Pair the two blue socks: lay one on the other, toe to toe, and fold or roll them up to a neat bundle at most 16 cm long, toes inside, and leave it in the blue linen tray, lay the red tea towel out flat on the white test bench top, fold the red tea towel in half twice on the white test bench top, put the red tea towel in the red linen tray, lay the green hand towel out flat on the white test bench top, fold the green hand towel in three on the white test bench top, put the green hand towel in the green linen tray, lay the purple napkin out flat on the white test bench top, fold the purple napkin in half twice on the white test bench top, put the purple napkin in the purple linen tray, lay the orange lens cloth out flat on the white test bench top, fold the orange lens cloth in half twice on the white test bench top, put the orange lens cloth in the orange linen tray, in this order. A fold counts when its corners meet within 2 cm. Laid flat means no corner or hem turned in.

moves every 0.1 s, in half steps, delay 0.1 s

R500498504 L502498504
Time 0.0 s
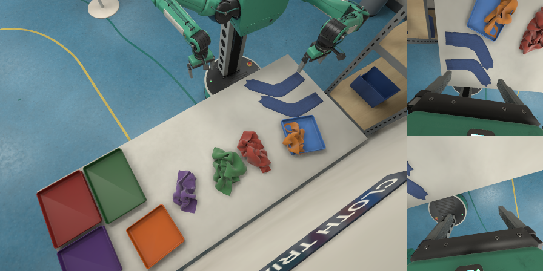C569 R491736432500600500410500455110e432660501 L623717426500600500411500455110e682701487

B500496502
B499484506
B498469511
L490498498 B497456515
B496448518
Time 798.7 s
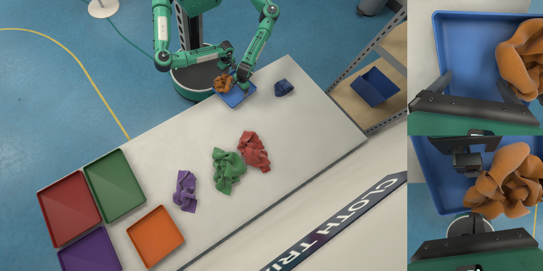C569 R531801475507599491423500436002e440735451 L550802444500600499447501585108e589732528

Re500496500
Re500496500
Re500496498
Re500496498
Re500498500
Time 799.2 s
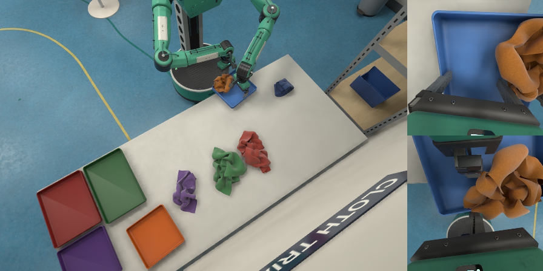C569 R531801475508599490423500436002e440735451 L550802444500600499447501585108e589732528

R500492500e500498500
R500490500e500496500
R500486502e500496498
R500486502e502494498
R500484502e502494500
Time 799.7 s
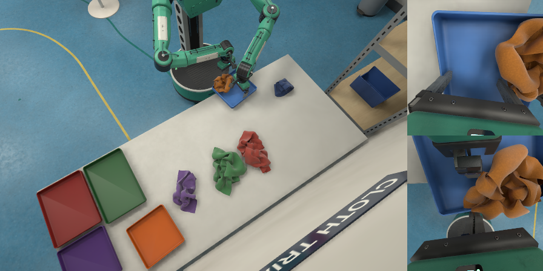C569 R531801475508599490423500436002e440735451 L550802444500600499447501585108e589732528

Re500494500
R500484502e502494500
Re502494498
Re502494498
Re500496500
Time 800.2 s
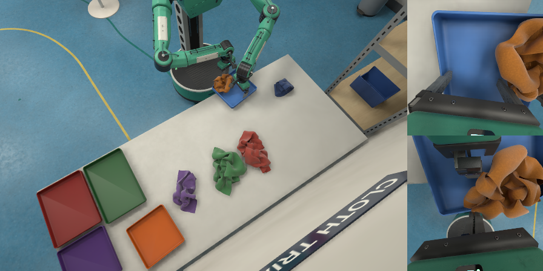C569 R531800475507599490423500436002e440734451 L550802444500600499447501585108e589732528

Re500494500
Re502494500
Re504496498
Re502494498
Re502494498
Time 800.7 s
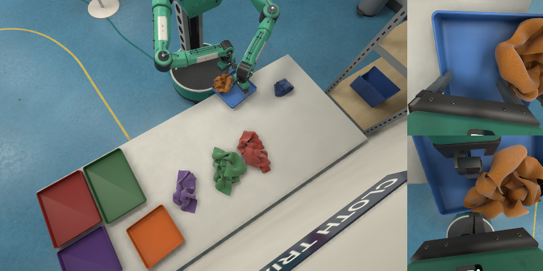C569 R531800475507599490423500436002e440734451 L550802444500600499447501585108e589732528

Re500496500
Re500494500
R500482502e502492500
R500480502e502492498
R500478502e500492498
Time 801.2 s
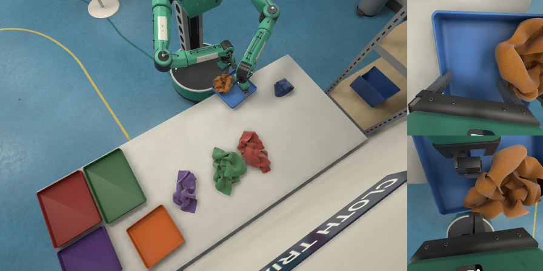C569 R531800475507599490423500436002e440734451 L550802444500600499447501585108e589731528

R500478504e500492498
R500478504e500492498
Re502492498
Re500492500
Re500492500
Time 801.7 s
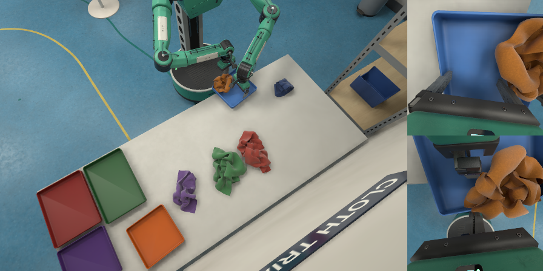C569 R531800475507599490423500436002e440734451 L550802444499600500447500585108e589732528

Re502494498
Re502496498
Re500494498
Re500492500
Re500494500
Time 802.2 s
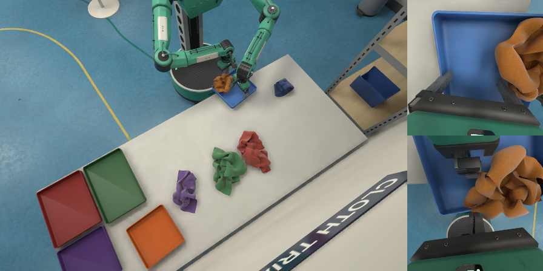C569 R531800475507599490423500436002e440734451 L550802444499600500447500585108e589731528

Re502492498
Re502494498
Re500494500
Re500492500
Re502494498
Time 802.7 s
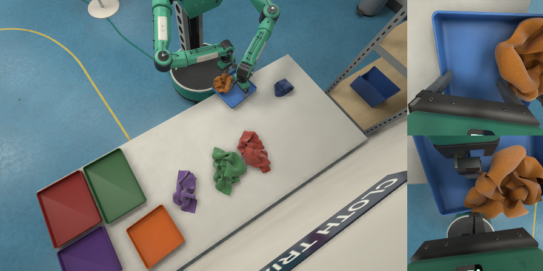C569 R531799475507599490423500436002e440734451 L550802444499600500447500585108e589731528

Re502494498
Re500494498
Re500492500 L510532496
Re500494500
Re504494498 L510534494
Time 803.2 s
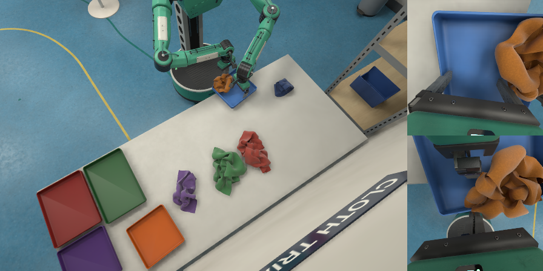C569 R531799475507599490423500436002e440734451 L550802444499600500447500585108e589731528

Re502494498 L512536494
Re502494498
Re500494498
Re500492498
Re500492500
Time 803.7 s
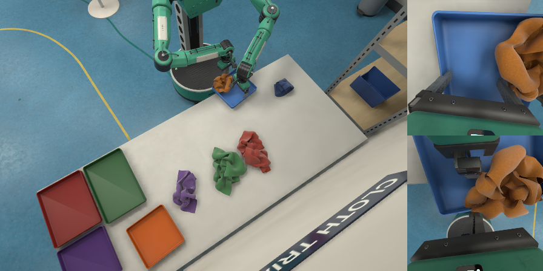C569 R531800475507599490423499436002e440734451 L550802444500600500447500585108e589732528

Re500492500
Re500492498
Re500494498
Re500494498 L512536494
Re500494498
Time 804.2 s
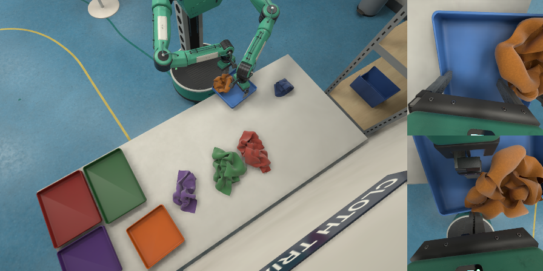C569 R531800475507599490423500436002e440734451 L550802444500600500447500585108e589732528

Re500494498
Re500492500
R498482506e500492500
R498484508e500494500
R496486510e498496498
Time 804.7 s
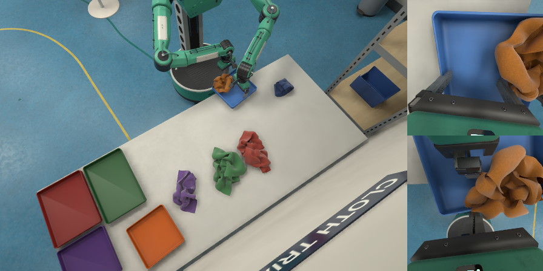C569 R531799475507599490423499436002e440734451 L550802444499600500447500585108e588731528

Re498496498
R496484510e500496500
Re500494500
Re500494498
Re500494498
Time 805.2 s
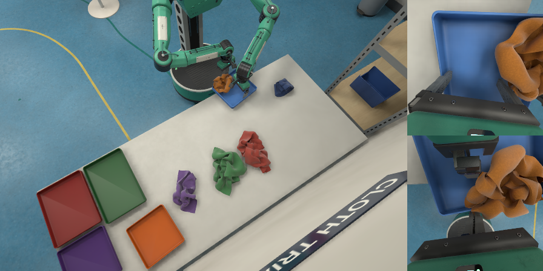C569 R531800475508599490423499437002e439734451 L550802444500600499447501585108e589732528

Re500494498
Re500494500
Re500494500
Re500494500
Re500494498
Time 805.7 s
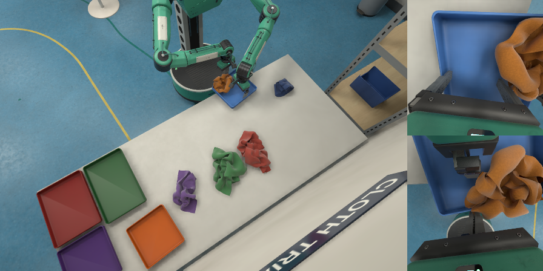C569 R531800475508599490423499437002e439734451 L550802444500600499447501585108e589731528

Re500494498
R496484512e500496498
R494486512e500496500
R494486514e500496500
R492486514e500496500
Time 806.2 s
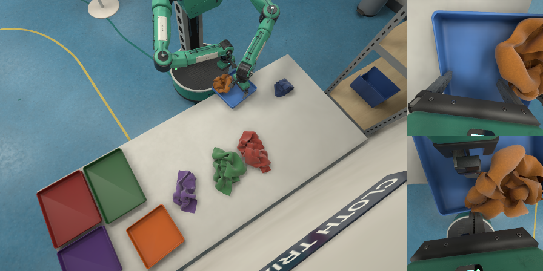C569 R531800475508599489423499437002e439734451 L550802444500600499447501585108e589731528

Re500496500
R494486514e500496500
Re502496500
Re502496498
Re502496498
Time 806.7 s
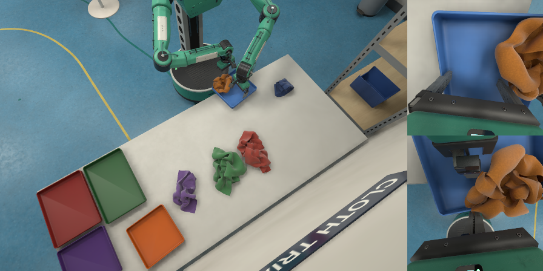C569 R531800475508599489422499437002e439735451 L550802444500600499446501584108e589731528

Re500496500
Re500494500
Re500494500
Re500496498
Re500496498
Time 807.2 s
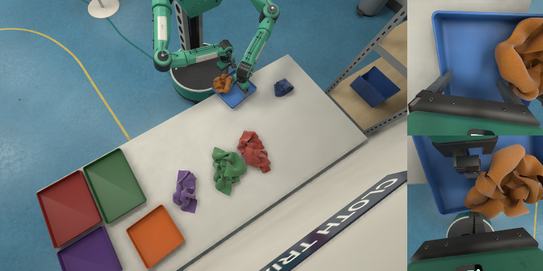C569 R531800475508599489422499437002e439734451 L550802444500600499446501584108e589731528

Re500496500
Re500496500
Re502496500
R494486516e500496498
R492486516e500496500
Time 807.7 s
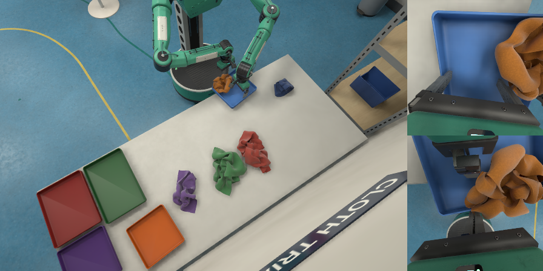C569 R530800475508599489422499437002e439734451 L550802444500600499446501584108e589731528

Re500496500
R492486518e500496500
Re502496498
Re502496498
Re500496500
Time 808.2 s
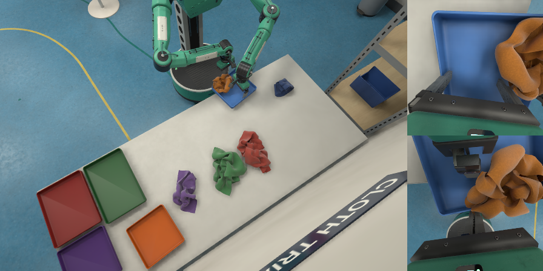C569 R530800475509599488422499437002e439735451 L550802444500600499446501584108e589732528

Re500494500
Re502496500
Re502496500
Re500496500
Re500496500
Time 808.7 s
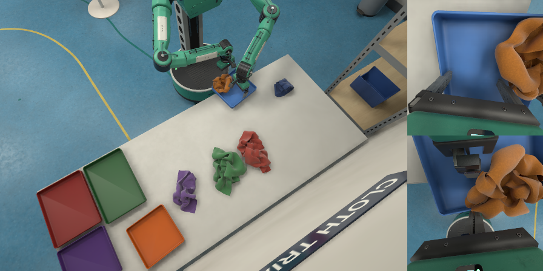C569 R530800475508599489422499437002e439734451 L550802444500600499446501584108e589731528

Re502496498
Re502496498
R492484516e500496500
Re500494500
R492484518e500494500
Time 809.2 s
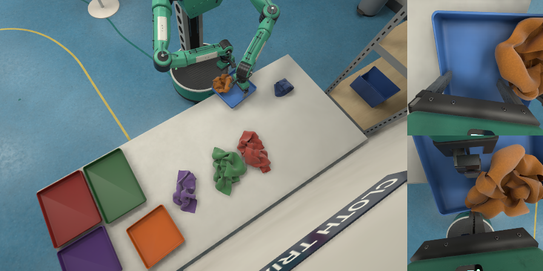C569 R530800475508599489423499437002e439734451 L550802444500600499446501584108e589732528

Re500496500
Re500496498
Re502496498
Re500494500
Re500494500
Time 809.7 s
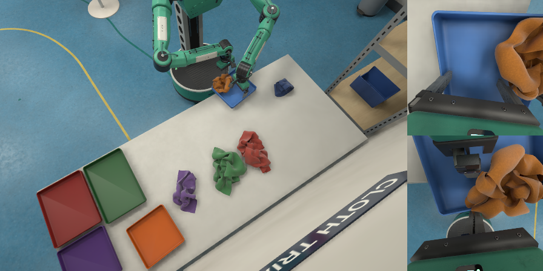C569 R530800475508599489422499437002e439734451 L550802444500600499446501584108e589731528

Re500496500
Re500496498
Re500494498
Re500496498
Re500496500
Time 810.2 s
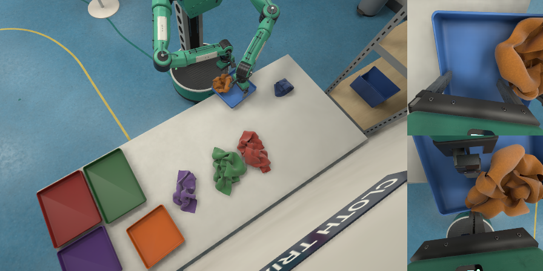C569 R530800475509599489422499437002e439734451 L550802444500600499446501584108e589732528

Re500496500
Re500494500
R492484518e500494498
R492482518e500494498
Re500496500
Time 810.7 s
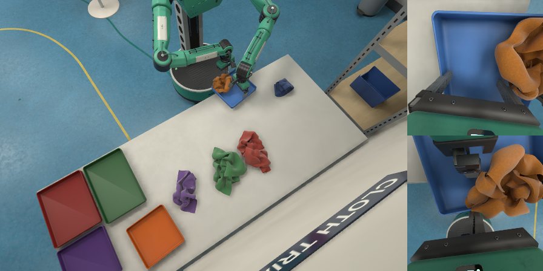C569 R530800475509599488422499437002e439734451 L550802444500600499446500584108e589732528

R492482518e500494500
Re500494500
Re500496498
Re500496498
Re500496500
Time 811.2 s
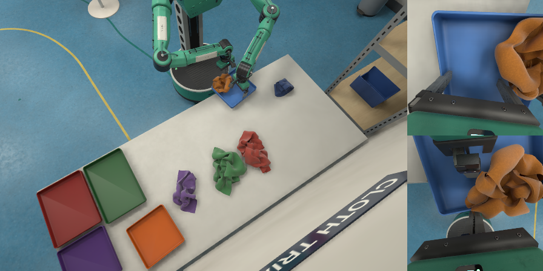C569 R530800476509599488422499437002e439734451 L550802444500600500446500584108e589732528

Re500494500
Re504494498
Re502496498
Re500494498
Re500494500
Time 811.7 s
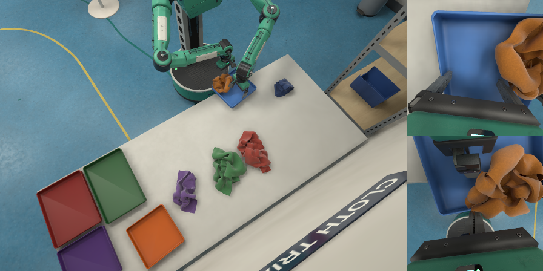C569 R530800476508599489422499437002e439734451 L550802444499600500446500584108e589732528

Re500494500
Re500496500
Re500496498
R492482518e500494498
R492480520e500494498
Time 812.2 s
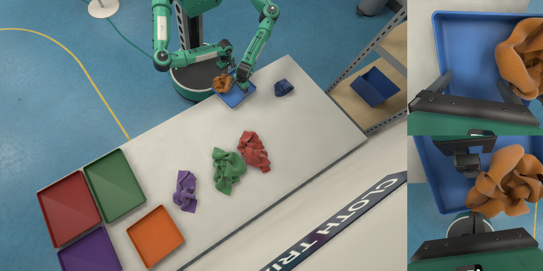C569 R530800476509599488422499437002e439734451 L550802444500600500446500584108e589732528

R492480520e500494500
Re500494500
R492482520e500494500
R492482520e500494498
Re500494498
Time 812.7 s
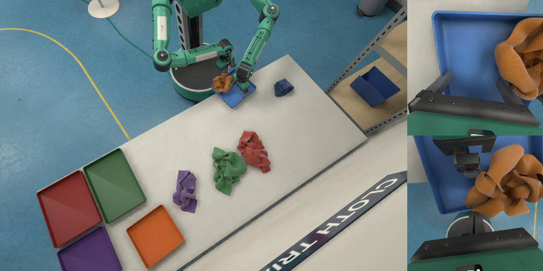C569 R530799476508599488422499437002e438734451 L549802445499600500446499584108e589731528

Re500496500
Re500494500
Re500494498
Re500496498
Re500496500
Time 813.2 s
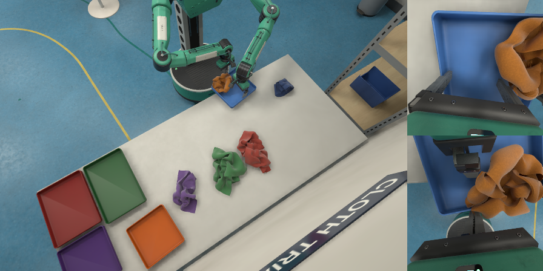C569 R530799476509599488422499437002e438734451 L549802445499600500446499584108e589732528

Re500494500
Re500494498
Re500494498
Re500494500
R492482520e500494500
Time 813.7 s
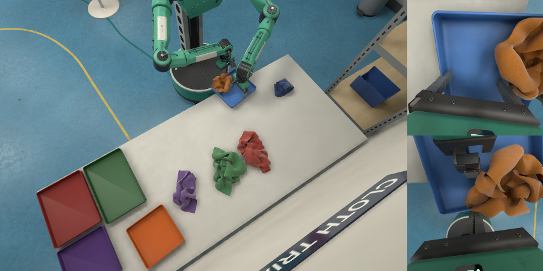C569 R530799476508599488422499437002e438734451 L549802445499600500446499584108e589732528

R492482520e500494498
R492480522e500494498
R490478522e500492498
Re500492500
Re500494500
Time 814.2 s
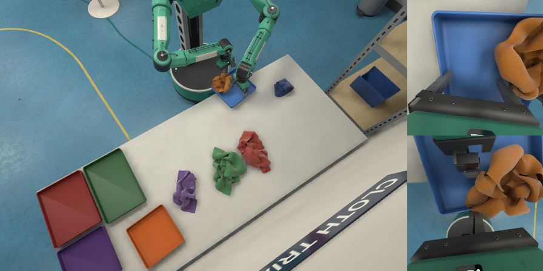C569 R530799476509599488422499437002e438734451 L549802445498600501447498584108e589732528

R492480522e500494500
Re500496498
Re500494498
Re500494498
Re500494500
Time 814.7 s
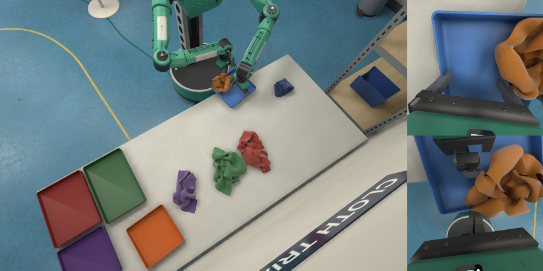C569 R529799476508599488422499437002e438734451 L549802445498600501447498585108e588732528

Re500494500
Re500494498
Re500494498
Re500494498
Re500494500
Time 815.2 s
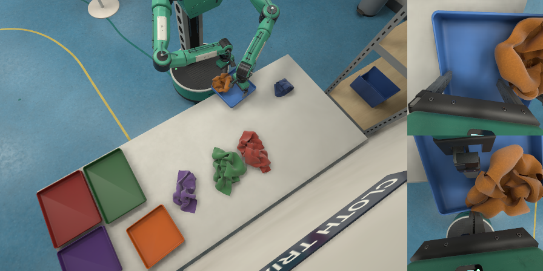C569 R529799476508599488422499437002e438734451 L549802445498600501447498585108e589732528

Re500494500
R492478522e500492498
Re500494498
R490478522e500492498
Re500492500
